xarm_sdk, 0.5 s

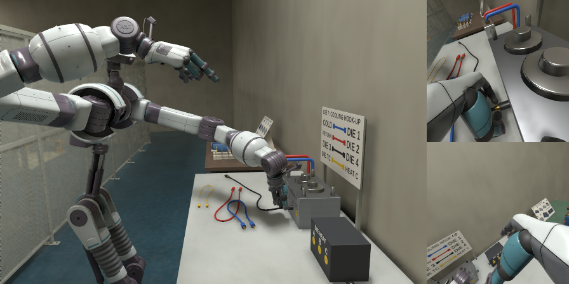R 460 -448 623, 56 50 -66, 67 -75 0, 85, tips 21 -14 152, 22 129 153, 9 54 95. L 800 -130 47, 23 -21 -95, 11 -97 24, 9, tips 24 -37 133, 26 -79 135, 9 -54 93. Base. Camera 503 -1480 619, 0 98 -19, 100 0 -3
right.set_servo_cartesian([460.3, -448.2, 623.2, -179.9, -48.9, 41.7])
right.set_gripper_position(610)
right.move_thumb(21.4, -13.9, 151.8)
right.move_index(21.7, 129.3, 152.6)
right.move_middle(8.5, 54.5, 95.1)
left.set_servo_cartesian([800.0, -130.0, 46.8, 166.0, -11.5, 9.1])
left.set_gripper_position(62)
left.move_thumb(23.9, -37.4, 133.4)
left.move_index(26.0, -79.0, 135.3)
left.move_middle(8.7, -54.0, 92.5)
base.move(0.0, 0.0, 0.0)

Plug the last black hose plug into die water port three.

right.set_servo_cartesian([460.2, -448.2, 623.3, -179.9, -48.9, 41.7])
right.set_gripper_position(530)
right.move_thumb(21.4, -6.9, 152.8)
right.move_index(21.7, 115.3, 154.6)
right.move_middle(8.7, 54.3, 93.2)
left.set_servo_cartesian([782.8, -128.4, 70.9, 166.0, -11.5, 9.1])
left.set_gripper_position(65)
left.move_thumb(23.9, -36.8, 133.7)
left.move_index(25.5, -79.2, 135.0)
left.move_middle(8.7, -54.1, 92.7)
